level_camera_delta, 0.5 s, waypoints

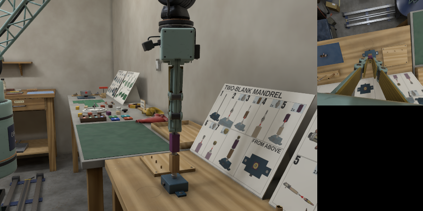R 44 158 729, 0 100 -1, -3 1 100, 18. Camera 346, 0 15 99, 100 0 0

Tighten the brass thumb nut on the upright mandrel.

R500500500500500500482
